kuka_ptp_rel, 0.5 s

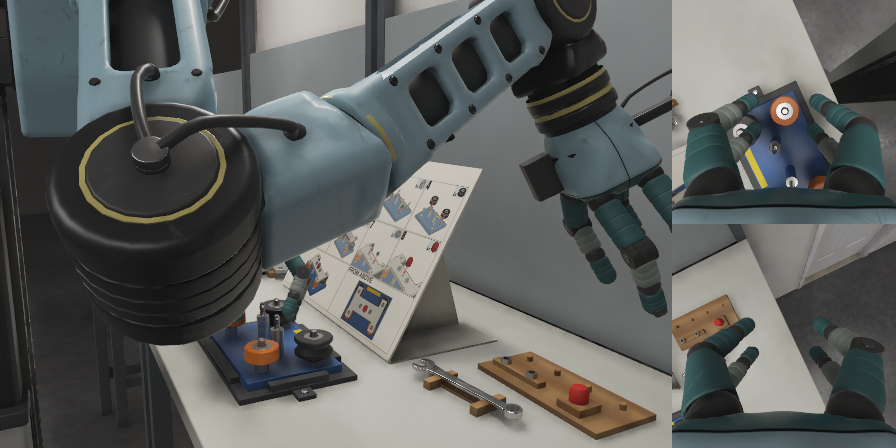R joints -19 45 26 133 -142 95 -54, 403 -427 225, 43 -20 -88, -42 -91 0, 59, tips 19 -38 131, 19 38 131, -19 38 131, -19 -38 131. L joints 13 27 -61 125 -134 85 -133, 213 -36 101, -21 -44 -88, -91 42 1, 52, tips 19 34 131, 19 -34 131, -19 -34 131, -19 34 131. Torso joints 842. Base. Camera -11 -735 353, 42 89 -19, 90 -43 0

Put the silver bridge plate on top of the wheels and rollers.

R: PTP_REL {A1 0.06, A2 0.03, A3 0.03, A4 -0.15, A5 0.08, A6 -0.04, A7 -0.09}
R: GRIP(59.2)
L: PTP_REL {A1 -8.54, A2 15.47, A3 16.02, A4 8.41, A5 -1.92, A6 -2.46, A7 17.05}
L: GRIP(52.1)
